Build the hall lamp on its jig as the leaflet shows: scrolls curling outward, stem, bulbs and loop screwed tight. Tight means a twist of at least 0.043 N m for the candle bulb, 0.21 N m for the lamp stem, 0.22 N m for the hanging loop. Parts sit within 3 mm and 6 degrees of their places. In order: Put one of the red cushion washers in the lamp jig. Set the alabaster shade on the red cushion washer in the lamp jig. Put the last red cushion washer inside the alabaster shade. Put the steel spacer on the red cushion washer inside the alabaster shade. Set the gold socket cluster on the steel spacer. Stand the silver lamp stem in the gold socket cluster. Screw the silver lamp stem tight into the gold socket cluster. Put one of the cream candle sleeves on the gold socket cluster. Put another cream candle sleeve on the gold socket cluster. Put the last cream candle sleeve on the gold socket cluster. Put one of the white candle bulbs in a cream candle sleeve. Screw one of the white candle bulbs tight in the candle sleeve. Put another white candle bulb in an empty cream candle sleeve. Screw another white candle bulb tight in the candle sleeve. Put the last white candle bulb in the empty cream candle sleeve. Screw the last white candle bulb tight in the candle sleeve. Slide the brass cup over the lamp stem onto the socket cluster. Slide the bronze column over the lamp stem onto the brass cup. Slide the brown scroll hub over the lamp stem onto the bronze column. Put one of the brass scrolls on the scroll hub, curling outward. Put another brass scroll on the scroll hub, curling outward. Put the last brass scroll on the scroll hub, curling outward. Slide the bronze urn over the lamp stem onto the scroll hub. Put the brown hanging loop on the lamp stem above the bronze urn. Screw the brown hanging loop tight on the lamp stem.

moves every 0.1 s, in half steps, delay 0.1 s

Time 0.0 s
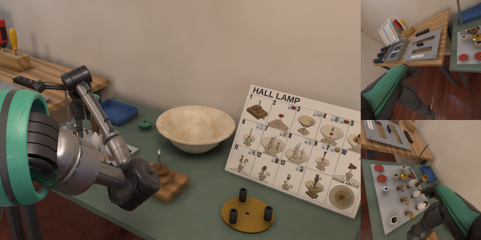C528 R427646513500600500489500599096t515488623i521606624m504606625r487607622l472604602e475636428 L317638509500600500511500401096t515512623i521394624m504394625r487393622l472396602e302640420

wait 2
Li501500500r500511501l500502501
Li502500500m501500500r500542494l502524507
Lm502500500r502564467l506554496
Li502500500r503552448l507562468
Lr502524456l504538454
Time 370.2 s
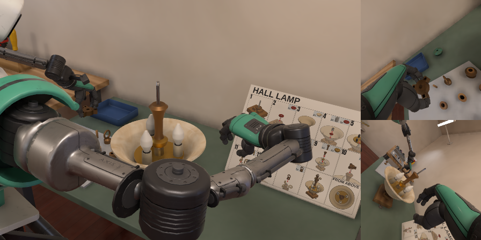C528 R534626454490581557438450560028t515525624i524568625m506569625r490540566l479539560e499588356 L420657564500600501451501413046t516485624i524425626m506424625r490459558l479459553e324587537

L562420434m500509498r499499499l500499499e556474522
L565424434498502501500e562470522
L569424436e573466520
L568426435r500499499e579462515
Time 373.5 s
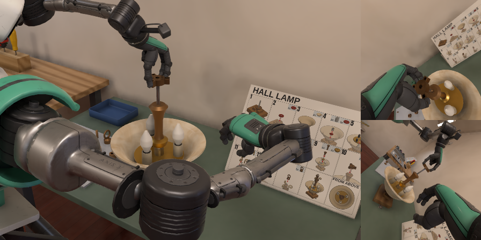C528 R534626454490581557438450560028t515525624i524568625m506569625r490540566l479539560e499589356 L485601499500600502447501415046t516485624i524425626m506424625r490458556l478458551e399557524

L498510501
L498524501
L501540502
L503550500
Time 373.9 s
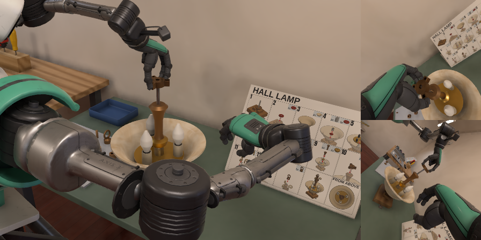C528 R534626453490581557438450560028t515525624i524568625m506569625r490540566l479539560e499589356 L485604500501600502446502416046t516485624i524425626m506424625r490458556l478458551e399559525

L500550500
L498542501e501512504
L498530501
L497520500
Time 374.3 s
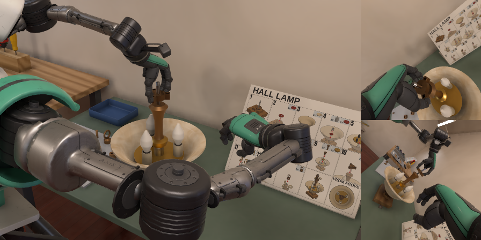C528 R534626454490581557438450560028t515525624i524568625m506569625r490540566l479539560e499589356 L486614500500600502446501416046t516485624i524425626m506424625r490458556l478458551e400563526

L497512500
hold
hold
hold
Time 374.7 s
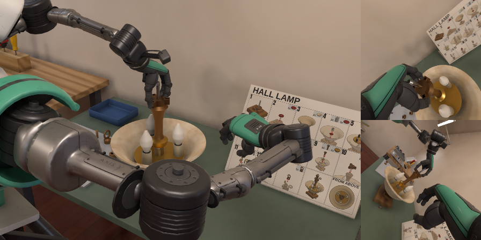C528 R534626453490581557438450560028t515525624i524568625m506569625r490540566l479539560e499589356 L485617500500600502446502416046t516485624i524425626m506424625r490458556l478458551e400564526

hold
Lt501486498i498507499m501507498
L500496500t500495500i499502500m500503500
L502496499t500501500i500499500m500499500
L500494497t500501500i500499500m500499500
L499480498t500501500i500498500m500498500
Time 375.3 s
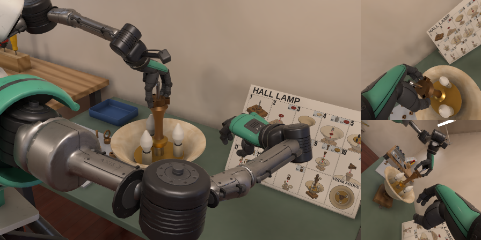C528 R534626454490581557438450560028t515525624i524568625m506569625r490540566l479539560e499589356 L486617500500600502446501416049t516487625i524424626m506423626r490458556l478458551e401564526

L497462500t500502500i500498500m500498500
L493448501t500505500i500493500m500494500r500501501l500501501
L486446501t500504500i500492500r500503503l500500503
L466460512i500494500r500502506l500501504e466478515
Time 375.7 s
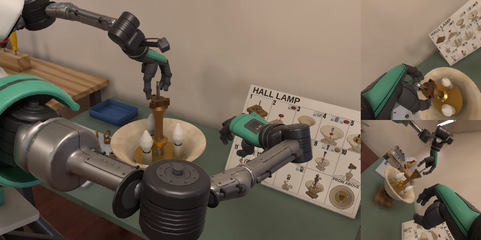C528 R534626453490581557438450560028t515525624i524568625m506569625r490540566l479539560e499589356 L485608500501600502446502416056t516490625i524419626m506418626r490458557l478459552e400561526

L446484523498502501500t499500500l501503504
L428520535r500500503l501502504
L416552542498502501500r500500502
L414576544r500500502e417532550
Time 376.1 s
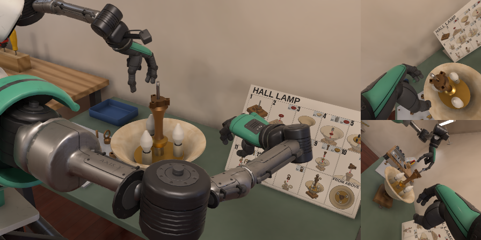C528 R534626453490581557438450560028t515525624i524568625m506569625r490540566l479539560e499589356 L472608505500600501445501416060t515491625i524415626m506416626r490460562l479461557e390560531

L419588540498502501500r500500502l500500502
L430594531r500500502
L438598525r500500502
L439602524500502500500e445544518
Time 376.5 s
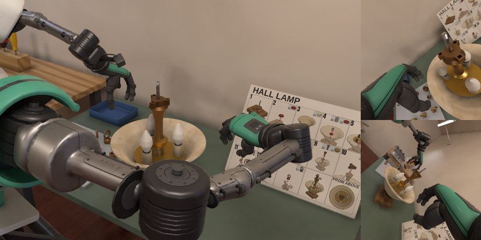C528 R534626454490581557438450560028t515525624i524568625m506569625r490540566l479539560e499589356 L456627513500600500444500417060t515491625i524415626m506416626r490460565l478461559e373568541

L442604524e447544514
L448602524e450544512
L452602523e459546507
L455596521e463542505
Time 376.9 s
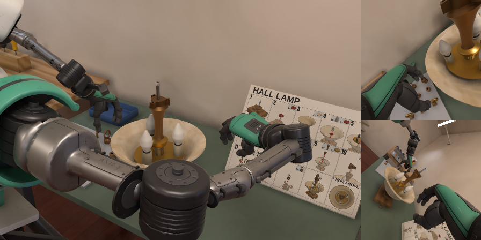C528 R534626454490581557438450560028t515525624i524568625m506569625r490540566l479539560e499589356 L444649518501600500444500417060t515491625i524415626m506416626r490460566l478461559e362578544

L460588517e467538504
L469564512500500500500
L478542508
L490520503
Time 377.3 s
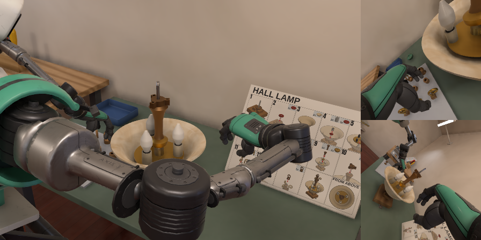C528 R534626454490581557438450560028t515525624i524568625m506569625r490540566l479539560e499588356 L436666522500600500444500417060t515491625i524415626m506416626r490460566l478461559e355586545

L498506501
L500500500
hold
L500500500t500498500i500502500m500503500
L500502500t500492500i500507500m500509500
L500504500t500489500i500511500m500512500
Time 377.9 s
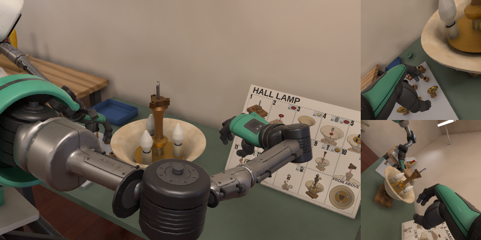C528 R534626453490581557438450560028t515525624i524568625m506569625r490540566l479539560e499588356 L436668522500600500444500417060t515491625i524416626m506416626r490460566l478461559e354587545

Lt500489500i500511500m500513500
L500502500t500489500i500508500m500506500
L500510500500498500500t500497500i500507500m500505500
L500520500t500496500
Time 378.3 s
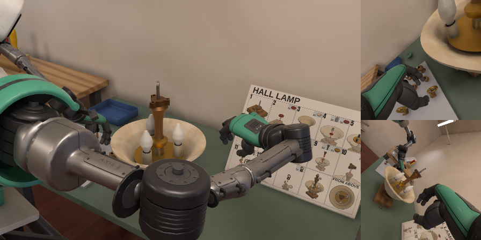C528 R534626454490581557438450560028t515525624i524568625m506569625r490540566l479539560e499588356 L436669522500600500444500417034t515478625i524428626m506430626r490460566l478461559e355588545

L502534499500498500500t500498499i499503499m500503499
L502544499t501491498i499505498m500504498r500499499l501500499e517518499
L500540500500498500500t500498500i500501500m501500500r500500501l501500500e517514499
L499530498m500499500r500500501
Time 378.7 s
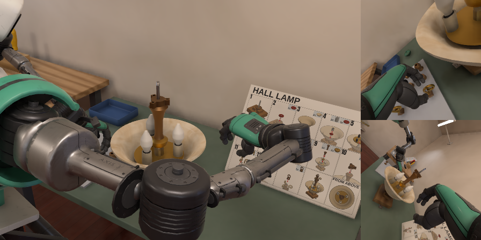C528 R534626453490581557438450560028t515525624i524568625m506569625r490540566l479539560e499588356 L436675522500600500445500417025t515473624i523433625m506434625r490460565l479461559e357591544

L499516498i500498501m500498501r500500501l500500501
hold
hold
hold
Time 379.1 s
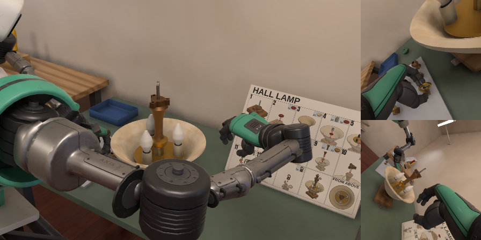C528 R534626453490581557438450560028t515525624i524568625m506569625r490540566l479539560e499589356 L436680522500600500445500416026t515473625i523433626m506433625r490460566l479461560e359593544

Lt500494500i500506500m500505500
L498498501
Lt500494500i500506500m500505500
Lt500495500i500506500m500505500
Lt500495500i500506500m500505500
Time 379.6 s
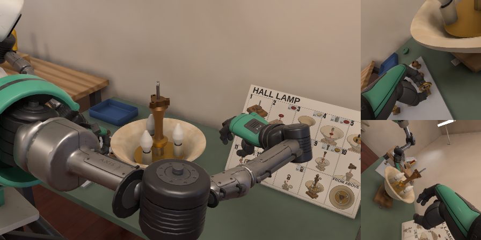C528 R534626453490581557438450560028t515525624i524568625m506569625r490540566l479539560e499589356 L436679522500600500445500416014t515467625i523439626m506438626r490460566l479461560e359593544

Lt500495500i500507500m500506500
Lt500495500i500507500m500506500
Lt500495500m500506500
Lt500500499i500502499m500506500
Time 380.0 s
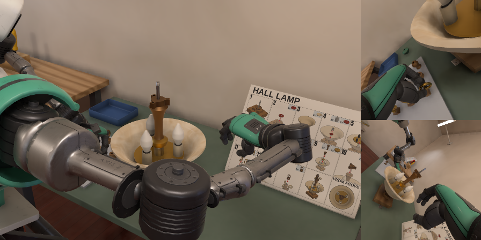C528 R534626453490581557438450560028t515525624i524568625m506569625r490540566l479539560e499589356 L436679522500600500445500416003t515463625i524445627m506445626r490460566l479461560e359593544

Lt500493497i499506497m500502498r500500499l500500499
L500492500t501487495i498507497m500503497r500500497l500500497
L499474498t502482494i498508497m500504496l501500497
L505446496500498500500i498508497m499506497r500500497
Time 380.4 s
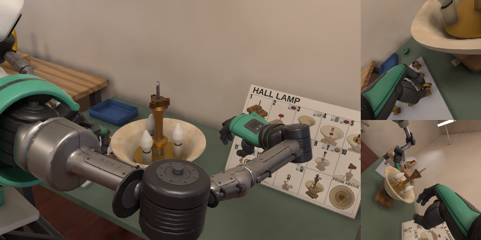C528 R534626454490581557438450560028t515525624i524568625m506569625r490540566l479539560e499589356 L436678522500600500445500416001t515462624i524447626m506446625r490460564l479461558e358593544

L512422496500494500500t502485495i498509497r500500497l501499498e501466502
L523408494500488500500t502486495l500500498e517458502
L535398492500484500500m500507496r500500497l500500498e534456498
L542400492498482501500r500500497l500500498
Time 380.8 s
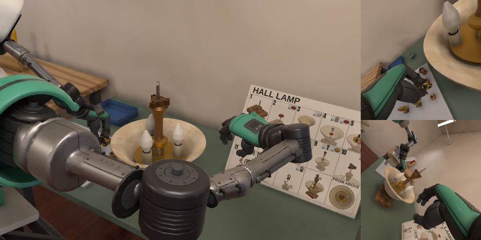C528 R534626453490581557438450560028t515525624i524568625m506569625r490540566l479539560e499589356 L439661521501600500451500413000t515461624i525447626m506445625r490460561l479460555e359586545

L546412493498484501500
L549418494500484500500r500499497l500499498
L552412494501484502500t503488496i497508497m499506497l500499498e554458487
L557406495501482502500t502491497i498507497m499505498
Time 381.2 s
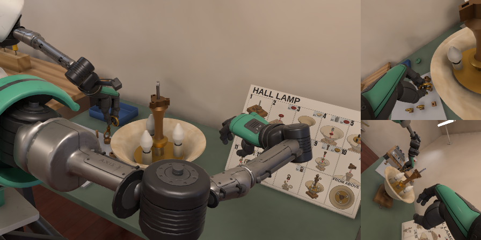C528 R534626454490581557438450560028t515525624i524568625m506569625r490540566l479539560e499589356 L449642519500600500462500407000t515461624i525447626m507445625r490460558l479460553e368579544

L565400494500480500500r500499499l500499499
L571402489500480500500t503489497l500499499
L577402484500482500500t503487496i498508497m500506497r499499499e577458461
L580408479500482500500t503489497i498507498m500505498r499499499e578440444
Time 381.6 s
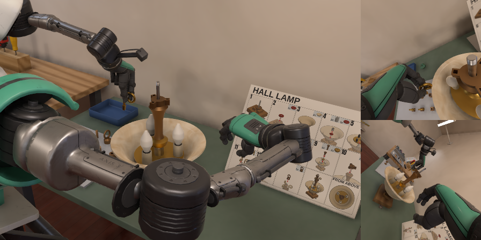C528 R534626454490581557438450560028t515525624i524568625m506569625r490540566l479539560e499588356 L463621518500600500476500403000t515462624i525447626m506445625r490459557l478458551e382570539

L581412473500480500500t503487495e575428431
L584418468502480499500t503486495i497509497m500506497r500499499e577432417
L588432459502482499500i497509496e582458410
L585454452500486497500
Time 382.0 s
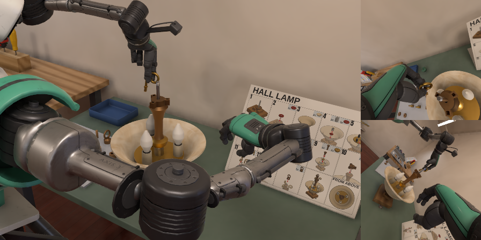C528 R534626453490581557438450560028t515525624i524568625m506569625r490540566l479539560e499589356 L481603511499600500490500401000t515461624i525447626m507445625r490458556l478458551e399557524

L569486449t503486495m499507497r500499500
L547514459
L522528480502500499500
L505526493t503488496i497508497m499506497
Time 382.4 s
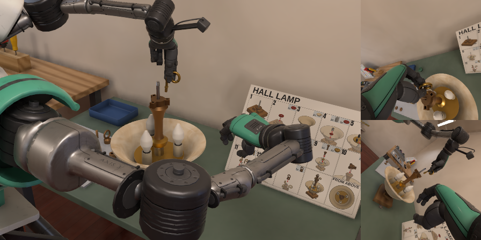C528 R534626453490581557438450560028t515525624i524568625m506569625r490540566l479539560e499588356 L494602502499600500495500400000t515461624i525447626m506446625r490457556l478458551e413556509

L499514498t503490497m500504498
L500504500
hold
Li498507498
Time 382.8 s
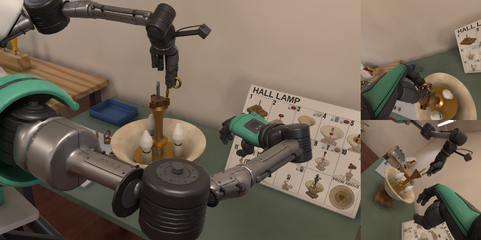C528 R534626454490581557438450560028t515525624i524568625m506569625r490540566l479539560e499588356 L495604501500600500495500400000t515462625i524447626m506446625r490457556l478458551e414558508

L498498501500498497500
L496498501502496496500
L496498501503492495500
L494500499505490493500
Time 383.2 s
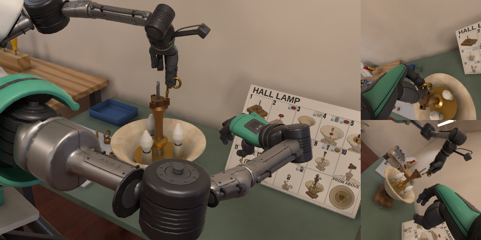C528 R534626454490581557438450560028t515525624i524568625m506569625r490540566l479539560e499588356 L494604501502600501497501400000t516462625i524447626m507446625r490457556l478458551e414558509

L496502498505490493500
L494500499505490493500
L494500499505490493500
L496500501505490493500
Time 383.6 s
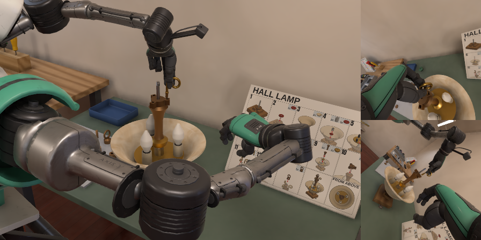C528 R534626453490581557438450560028t515525624i524568625m506569625r490540566l479539560e499588356 L494605501507600505505505400000t516462625i524447626m507446625r490457556l478458551e414558509

L497500500503494495500
hold
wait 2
L499500498499500498500
L499500498499500496500
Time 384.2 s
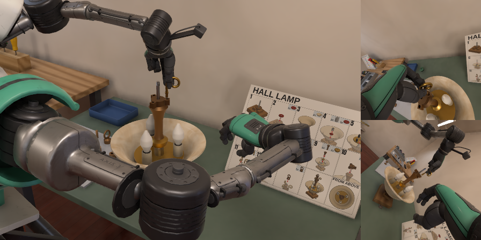C528 R534626453490581557438450560028t515525624i524568625m506569625r490540566l479539560e499588356 L493605502510599507508506401000t516462625i524447626m507446625r490457556l478458551e413558509

L499502498501500494500
L499502498502500496500
L500506500
L500508500
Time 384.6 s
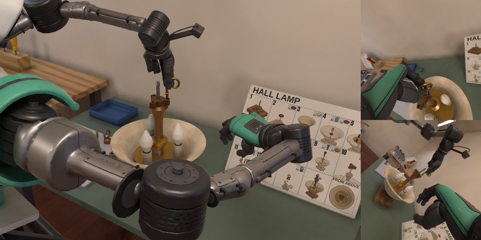C528 R534626454490581557438450560028t515525624i524568625m506569625r490540566l479539560e499588356 L493605501513599507509506401000t516462625i524447626m507446625r490457556l478458551e413558510

L500510500
L498510501
L497510500
L497510500
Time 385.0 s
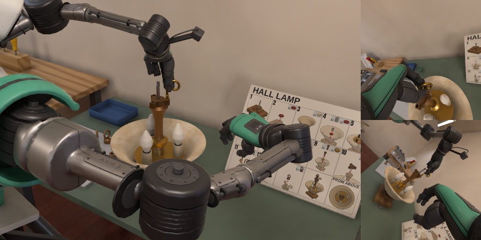C528 R534626453490581557438450560028t515525624i524568625m506569625r490540566l479539560e499588356 L493607501513599508509506401000t516462625i524447626m507446625r490457556l478458551e413559510

L498508501
Lt501489496
hold
L500500500
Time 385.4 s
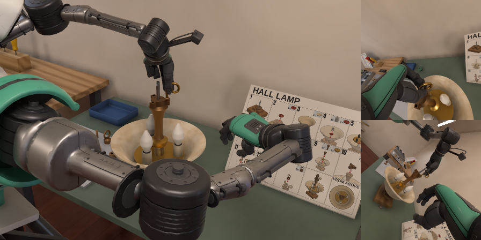C528 R534626453490581557438450560028t515525624i524568625m506569625r490540566l479539560e499588356 L493609501513599508509507401000t516462625i524447626m507446625r490457556l478458551e413560511

hold
Lt501494498i499504498m500502499
Lt500499500i500501500m500501500
Lt500501500i500499500m500499500
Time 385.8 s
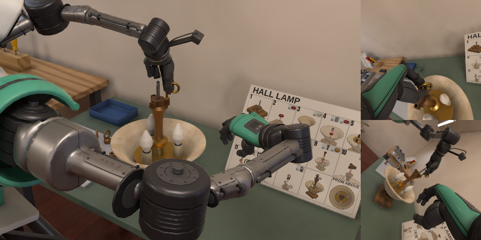C528 R534626453490581557438450560028t515525624i524568625m506569625r490540566l479539560e499588356 L493609502513599508509506401001t515462624i524447626m507446625r490457556l478458551e413560511

L499498498t500501500i500498500m500498500
L500490497t500502500i500496501m500497500
L502470496t500502500i500495500m500497500
L499454498500502500500t500507500i501486499m500493500r500501502l500501501
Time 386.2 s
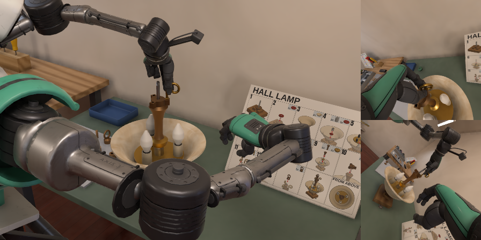C528 R534626454490581557438450560028t515525624i524568625m506569625r490540566l479539560e499588356 L493608501513599508509506401004t515464625i523446627m507444625r490457556l478458551e413559510

L488448504500504500500t500509500i500487499m500491500r500500504l501502505
L470456514500508503500t500507500i500491499r500501504l500501504e465468521
L442482527498516510500r500502507l501502504e445462540
L422512535496524514500r500502505l501502503e428476561
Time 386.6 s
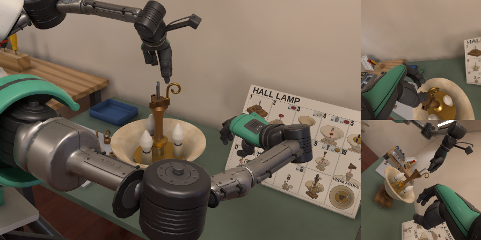C528 R534626453490581557438450560028t515525624i524568625m506569625r490540566l479539560e499588356 L491599502512599507505506400024t515472625i524433626m507435625r490457559l478460555e410554512

L412538538497528515500i500501500r500500503l501501503e423496570
L412562538500528516500r500500502e426514568
L416576532500526516500e433524560
L420586529500524516500l500500501e439532552
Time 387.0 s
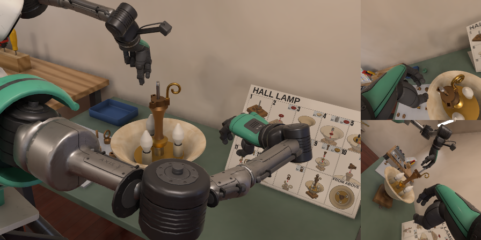C528 R534626454490581557438450560028t515525624i524568625m506569625r490540566l479539560e499589356 L473606510503600504485505401025t515473625i524433626m507434625r490459564l479461558e394553525

L425594528499522514500r500501501l500500501e440534546
L427600528500520513500l500500501e445536540
L426598529502520512500e447536533
L424596530502520512500e440542533
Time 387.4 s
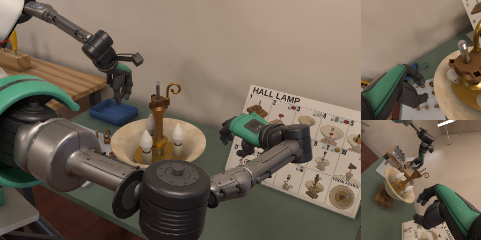C528 R534626453490581557438450560028t515525624i524568625m506569625r490540566l479539560e499589356 L456626516494600504468502405025t515473625i524434626m507434625r490460566l479461559e381560536

Re500502500 L424596533502520512500e437550530
L425594535502518509500e436544523
L424592533503516507500
L423590529503514507500
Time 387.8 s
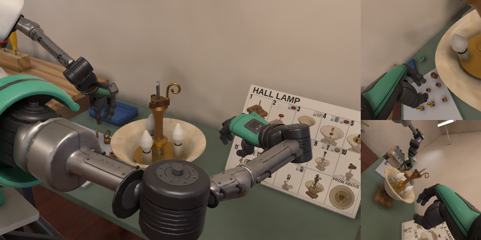C528 R534626454490581557438450560028t515525624i524568625m506569625r490540566l479539560e499589356 L440647523487599507455501411025t515473625i524434626m507434625r490460566l479461559e367569542

L429584530502512506500e429558511
L440570528501510504500e427568505
L456552522501506504500e442556501
L473530514e465534498
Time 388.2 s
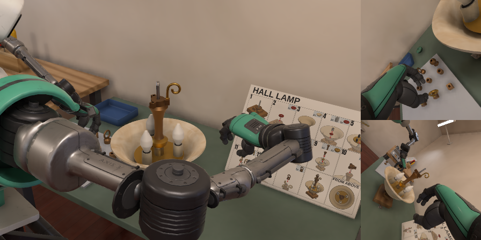C528 R534626453490581557438450560028t515525624i524568625m506569625r490540566l479539560e499589356 L425665530483598510446500416025t515473625i524434626m507434625r490460566l479461559e353581544

L489512506e483516498
hold
hold
hold
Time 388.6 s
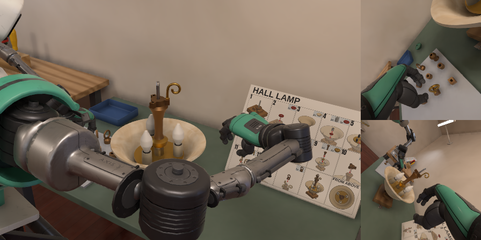C528 R534626453490581557438450560028t515525624i524568625m506569625r490540566l479539560e499588356 L421668532483598511446500416025t515473625i524434626m507434625r490460566l479461559e348585544

L500510500i500499500m500499500
L500524497
L502538496
L503544497
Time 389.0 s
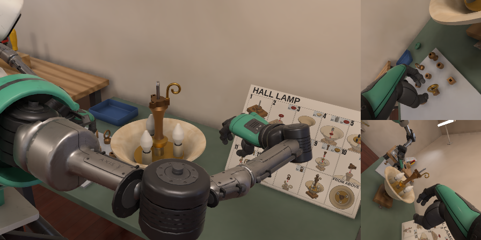C528 R534626454490581557438450560028t515525624i524568625m506569625r490540566l479539560e499588356 L421671531483598511446500416025t515473625i524433626m507433626r490460566l479461559e349587544

L503538500
L500528500
L499514498
L500504500
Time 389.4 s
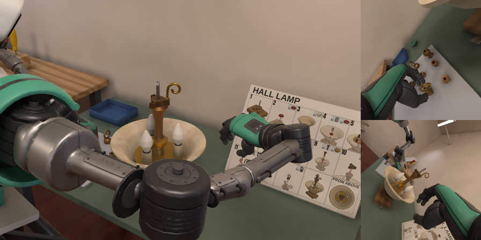C528 R534626454490581557438450560028t515525624i524568625m506569625r490540566l479539560e499588356 L422679531482598511446499416026t515473625i524433626m507433626r490460566l479461559e352591544

hold
hold
Lt500496500i500504500m500503500
Lt500493500i500506500m500506500
Li500506500
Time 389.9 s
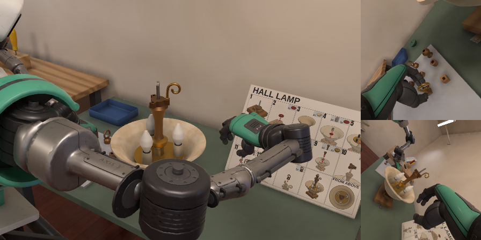C528 R534626453490581557438450560028t515525624i524568625m506569625r490540566l479539560e499588356 L422680531483598511446500416022t515472625i524435626m507434626r490460566l479461559e352591544

Lt500494500i500506500m500506500
Lt500494500i500506500m500506500
Lt500494500i500506500m500506500
Lt500494500i500507500m500506500
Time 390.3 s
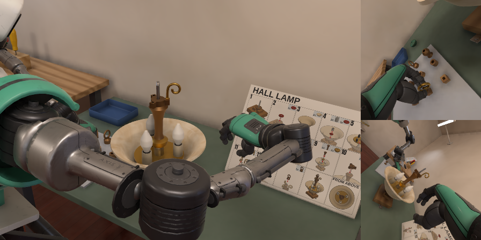C528 R534626453490581557438450560028t515525624i524568625m506569625r490540566l479539560e499588356 L422680531483598511446500416007t515464625i524442626m507442626r490460566l479461559e352591544

Li500507499m500506499
Lt500495499i499503499m499502499
L499498498t501488496i499504498m499503498r500499498l500499499
L499496498t502482493i498506497m499505497r500500497l501500497
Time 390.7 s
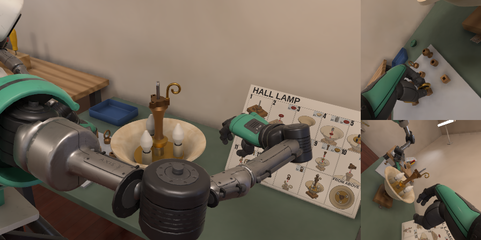C528 R534626454490581557438450560028t515525624i524568625m506569625r490540566l479539560e499588356 L422680531483598511446500416002t515463626i524446626m507445626r490460566l479461559e352591544

L500478497t502483493i498508496m499507496
L505456496t502485494r500500497l501499497
L521434494500502500500r500500497l501499497
L535422489500506500500t502487496i498507498m500505498r500500497
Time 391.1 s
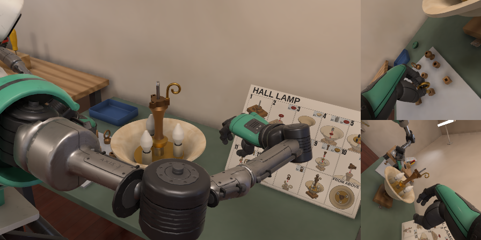C528 R534626454490581557438450560028t515525624i524568625m506569625r490540566l479539560e499588356 L422673531483598511446500416000t515460624i524445625m506445625r490460562l479460556e351589544

L552410481500518500500t502489496i499506498m500504498r500500497l500500498
L561406474500528500500r500500497l500500498e530452499
L566406470500534500500l500500498
L564404471500536500500r500499498l500499498
